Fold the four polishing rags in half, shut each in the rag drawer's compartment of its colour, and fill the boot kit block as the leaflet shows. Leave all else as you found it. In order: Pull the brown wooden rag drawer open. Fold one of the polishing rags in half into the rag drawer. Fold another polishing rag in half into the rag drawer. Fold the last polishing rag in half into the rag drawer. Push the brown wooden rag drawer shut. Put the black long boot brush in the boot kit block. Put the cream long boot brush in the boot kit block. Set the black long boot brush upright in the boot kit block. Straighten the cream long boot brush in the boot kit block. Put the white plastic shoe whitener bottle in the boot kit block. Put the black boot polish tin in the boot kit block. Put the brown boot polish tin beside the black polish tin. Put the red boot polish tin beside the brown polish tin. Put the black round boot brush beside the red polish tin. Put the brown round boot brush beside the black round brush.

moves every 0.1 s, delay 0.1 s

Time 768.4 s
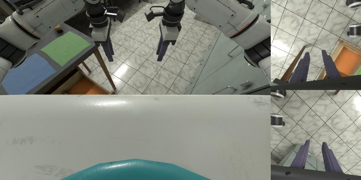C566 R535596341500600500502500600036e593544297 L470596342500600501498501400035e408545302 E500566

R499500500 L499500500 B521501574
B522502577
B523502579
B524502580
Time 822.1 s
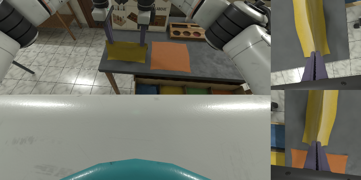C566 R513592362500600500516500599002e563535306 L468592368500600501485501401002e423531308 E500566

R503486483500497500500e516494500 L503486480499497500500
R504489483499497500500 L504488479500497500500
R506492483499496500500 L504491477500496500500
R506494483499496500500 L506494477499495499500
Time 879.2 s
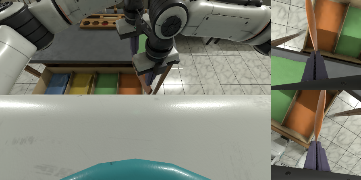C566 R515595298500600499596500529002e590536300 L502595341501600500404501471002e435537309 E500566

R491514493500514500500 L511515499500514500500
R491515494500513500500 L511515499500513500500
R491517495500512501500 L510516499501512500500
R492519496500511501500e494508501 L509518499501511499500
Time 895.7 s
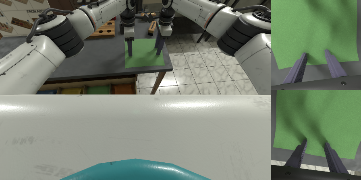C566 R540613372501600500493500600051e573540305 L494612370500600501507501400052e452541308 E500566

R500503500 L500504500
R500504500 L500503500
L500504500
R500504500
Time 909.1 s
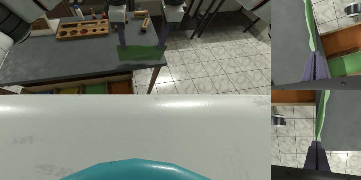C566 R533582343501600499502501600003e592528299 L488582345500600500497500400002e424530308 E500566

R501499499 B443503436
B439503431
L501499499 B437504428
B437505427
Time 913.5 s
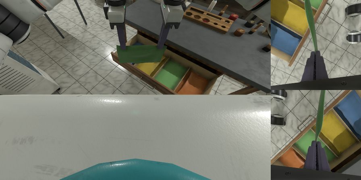C566 R533582344501600500502500600003e591528299 L488582345500600501498501400002e424530308 E500566

R501500500 L501500500 B500500511
B500500503
B503500493
B509500481
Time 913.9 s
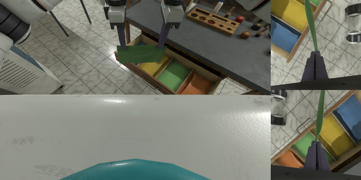C566 R533582344501600500502500600003e592528299 L488582345500600501498501400002e424530308 E500566

B515500469
R502501501499501500500 L501501501 B521499458
L502500500 B525499448
R501500500 B529498440
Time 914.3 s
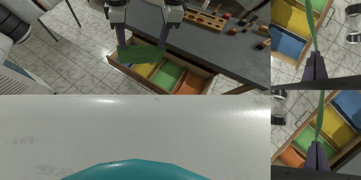C566 R534582344501600499503501600003e592528299 L488582345500600501498501400002e424530308 E500566

L501500501500501500500 B532498433
B535498429
R501500500 B536498426
B536497425
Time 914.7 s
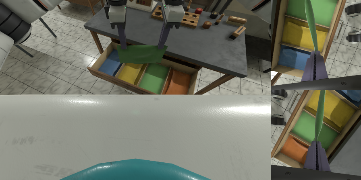C566 R534582344501600499503501600003e592528299 L488582345500600501497501400002e425530308 E500566

B536497426
B534498429
B531498434
B528498442
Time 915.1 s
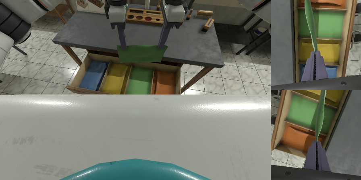C566 R534582344500600499503501600003e592528299 L488582345500600501497501400002e425530308 E500566

B524499451
R499500500 B519500461
L499500499 B513500472
L499499499 B507500484
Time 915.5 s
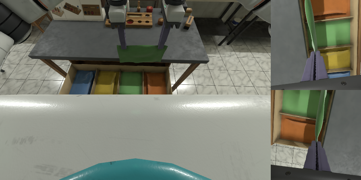C566 R534582344500600499503501600003e592528299 L488582345500600501497501400002e424530308 E500566

R499500500 L498499499
hold
hold
hold
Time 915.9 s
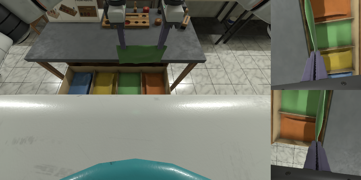C566 R533582344501600499503501600003e592528299 L488582345501600501497501400002e424530308 E500566

hold
hold
hold
hold
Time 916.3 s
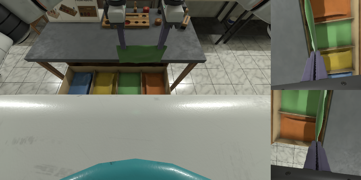C566 R533582344501600499503501600003e591528299 L488582345500600501497501400002e424530308 E500566

hold
hold
hold
hold
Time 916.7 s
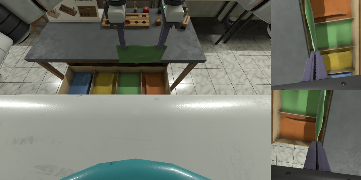C566 R533582344501600499503501600003e591528299 L488582345500600501497501400002e424530308 E500566

hold
hold
hold
R500500498500501500500 L500500500500501500500
R500500496500502500500 L500500500500502500500
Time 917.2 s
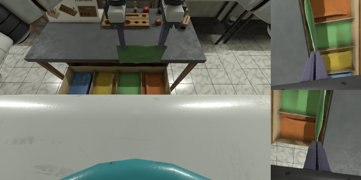C566 R533582344501600499503501600003e592528299 L488582345500600501496501400002e424530308 E500566

R499500492500504500500 L500500499500504500500
R498500489500506500500 L500500499500506500500
R498500486500509500500 L500500499500509500500
R499500484500511500500 L501500499500511500500
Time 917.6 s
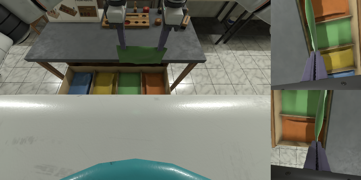C566 R533582339501600500513500599003e594529298 L488582344501600501487501401002e424530308 E500566

R498500481500512500500 L502500499500512500500
R497500479500513500500 L502500499500513500500
R497500478500513500500 L502500499500513500500
R496500479499514500500 L503500499500513500500
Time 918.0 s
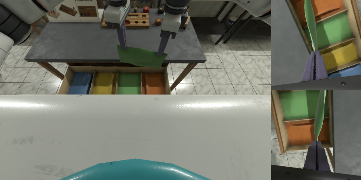C566 R531582330501600500532499595003e597529297 L489582344501600501468501405002e424530308 E500566

R496500479499514500500 L504500499500514500500
R495500480499513500500 L503500500500514500500
R495500481500513500500 L503500500500514500500
R494501481500514500500 L504501500500514500500
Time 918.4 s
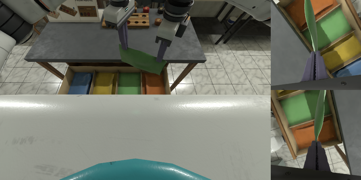C566 R529582321501600500551500586003e598530296 L490582344501600500449501414002e426530308 E500566

R494502481499514500500e500497500 L505502499500513500500
R493502482499514501500 L506502499500513500500
R492503483500514501500 L507503499500514500500
R492505484500513500500 L507505499500514500500
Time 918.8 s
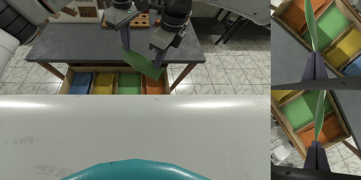C566 R525584313500600500568500573003e597530296 L493584343501600500432501427002e428531309 E500566

R492506484499513500500 L506506500500514500500
R492507484499514500500 L507507499500514500500
R491508486500514500500 L508508499501513500500
R491509487500513500500 L508509499501513500500
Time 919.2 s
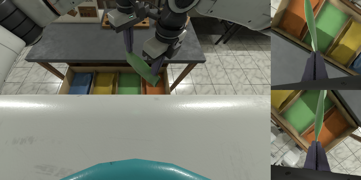C566 R521587307500600500582500557003e595531298 L496587343500600500418501443002e430533309 E500566

R491510487499513500500 L508510499500514500500
R490511488499514500500 L509511499500514500500
R490512489500514501500 L510512498500513499500
R490512490500514501500 L510513498500513499500
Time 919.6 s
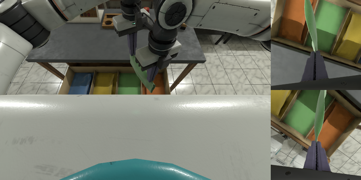C566 R517592301500600499592500539003e592534299 L499592342501600500408501461002e433535309 E500566

R490513492500513500500 L510513499500514500500
R490514493500513500500e489503504 L509513499500514500500
R490515493500514500500 L509514499500514500500e506503500
R490514494500514500500e490508503 L510514499500513500500
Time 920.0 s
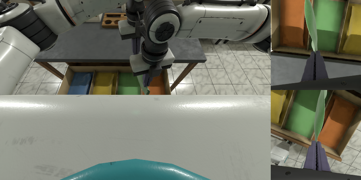C566 R513597298500600499598500518003e587534301 L503597341501600499402501482002e436536309 E500566

R490516495500512501500e491512502 L510515499501512500500
R492520496500510501500 L508521498500511500500
R493521498500508500500 L507522499500509499500
R495523498500507500500 L505523500501507499500
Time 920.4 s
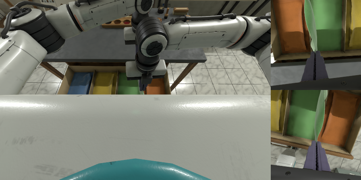C566 R509605296500600500600500502003e584539302 L507605341501600500400501498002e440540309 E500566

R496523500500505500500 L503523500501504500500
R497522500500503500500 L503522500500503500500
R499519500 L501520500
R500516500 L500516500
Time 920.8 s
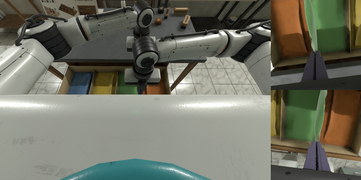C566 R507615296500600499600500497003e582545301 L508614341501600500400501503002e441545308 E500566

R500512500 L500512500e501502499
R500507500 L500507500
R500503500
L500502500
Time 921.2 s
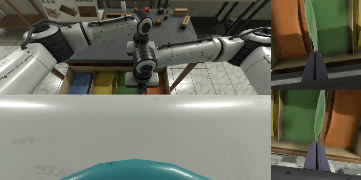C566 R507620296500600500600500497003e582547301 L508619341501600500400501503002e441547308 E500566

hold
hold
hold
hold
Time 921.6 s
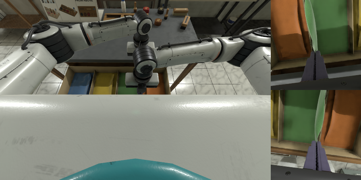C566 R507619296500600500600500497003e582547301 L508619341501600500400501503002e441547308 E500566

hold
hold
R500502500 L500501500
R499503499 L499502500
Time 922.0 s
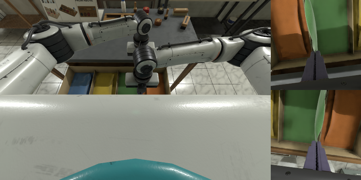C566 R507620296500600500600500497003e582547301 L508619341501600500400501503002e441547308 E500566

R498505499 L498505500
R498507500 L498507500
R496509500 L496508500
R494510500500500499500 L494509500
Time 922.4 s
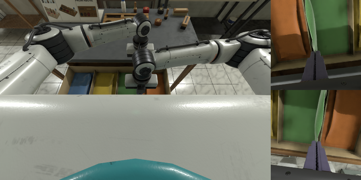C566 R506623296500600500600500497003e581549301 L507622341501600500400501503002e440548308 E500566

R493511499 L493511500500500499500
R492512499500500498500 L491512501500500498500
R490511500 L490512501500500498500
R488510500500500498500 L489511500500500498500
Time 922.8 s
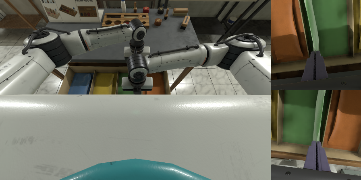C566 R503628296503600499600497497003e575552302 L504627341503600500400503503002e436551307 E500566

R488511499500500498500 L488511500500500497500
R489511499500500498500 L488511500500500497500
R489511500501500498500 L488510500500500498500
R488511501501500497500 L489510500500500498500
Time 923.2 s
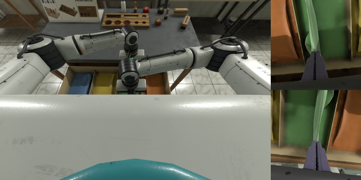C566 R497633296506600500600494497003e568555302 L498632341507600500400507503002e429554305 E500566

R488510500500500497500 L488511500500500497500
R489510500500500498500 L489511500500500497500
R489511500500500498500 L489511500500500498500
R488511500500500498500 L489511500500500498500
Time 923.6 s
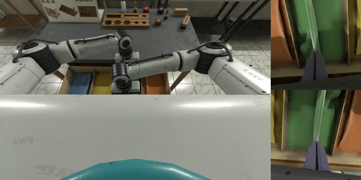C566 R492637296510599499599490497003e559557302 L493637341511599500401511503002e423557303 E500566

R488510500500500498500 L488511500500500497500
R489510500500500498500 L488511500500500497500
R489511500500500498500 L488510500500500498500
R488511500501500498500 L489510501500500498500
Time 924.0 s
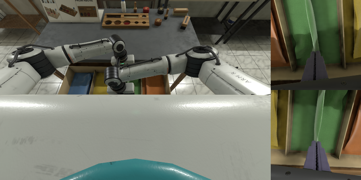C566 R487642296514599499599486497003e551560300 L488642341515599499401515503002e418560301 E500566

R488510500501500498500 L488511500500500497500
R488510500500500498500 L488510500500500497500
R489510500500500498500e483501496 L489509500500500498500
R491509500500500498500 L491509500500500498500
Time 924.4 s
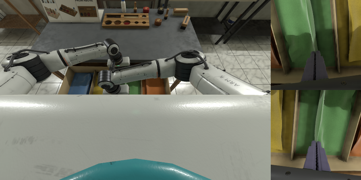C566 R482647296518598499598482497003e543561298 L483646342518598499402518503002e413562298 E500566

R492506500 L492507500
R494505500500500499500 L494505500500500499500e496499499
R496504500 L497504500500500499500
R497503500 L497502500
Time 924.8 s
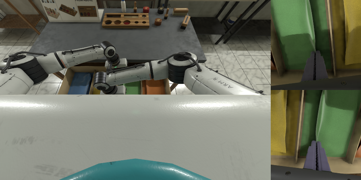C566 R479649297520598499598480497003e538562296 L480648342520598499402520503002e411562297 E500566

hold
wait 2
R500500500500500500512 L500500500500500500514
L500500500500500500513
hold
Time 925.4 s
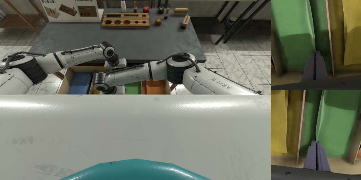C566 R479649297519598499598481497003e538562296 L480649342520598499402520503002e410562297 E500566

hold
hold
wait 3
R498498501 L499499500
R496496501500500500505 L497496500500500500504
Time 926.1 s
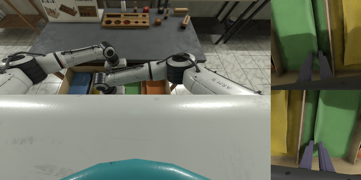C566 R479649297519598499598480497015e538562296 L480649342520598499402520503015e410562297 E500566

R494491500500500501500 L495491501500500501500
R493486500500500502506 L494486502500500502505
R496482500500500503500 L496482502500500503500
R500479499500500504505 L499479501500500504505
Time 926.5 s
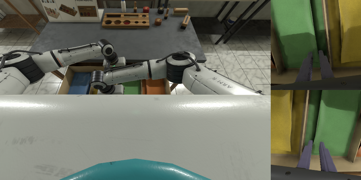C566 R476644297517598499598483497021e538560297 L478644342518598499402518503020e409559298 E500566

R505478499500499505500 L503477501500499505500
R509478499500498505505 L507477500500498505505
R513478499500497505500 L509478501500497505500
R515479499500497504505 L509479501499497505505
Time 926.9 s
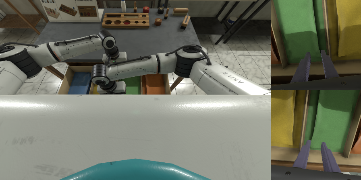C566 R479634296510600500600490499031e548556301 L480634342511599500401511501030e412554301 E500566

R515479499499497504500e525488507 L510480501499497505500
R515480499499497504503e524488506 L510480501500497504503
R513482499499497503500 L509482501500497504500
R511485499499498503500 L507485501500498503500
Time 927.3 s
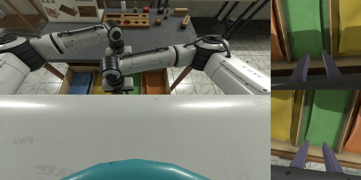C566 R486625296503600500600497504039e559552303 L484625343504600500400504496038e418550304 E500566

R508489499500499502500 L505489501500499502500
R505493500500499501500 L503493500499499502500
L501497500
R501500500500500500504 L501499500500500500505
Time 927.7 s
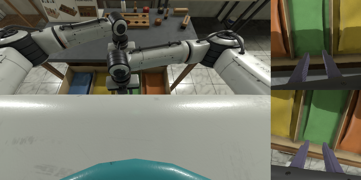C566 R489621296500600500600500506039e563550304 L486620343501600500400501494038e421548306 E500566

L500500500
hold
hold
R499500500500500500497
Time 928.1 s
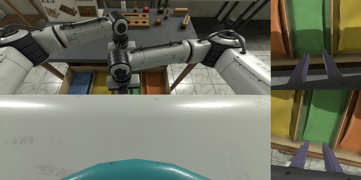C566 R489621295500600500600500506043e564550304 L486620343501600500400501494043e421548306 E500566

L500500500500500500497
R500500500
hold
hold
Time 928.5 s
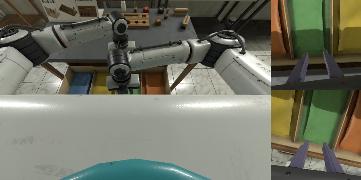C566 R489621295500600500600500506040e563550304 L486620343501600500400501494040e421548306 E500566

hold
R501500498499501500500 L499498500500499500500
R501500495498501500492 L496496499500497500500
R502500491498502500500 L493493499500495500500
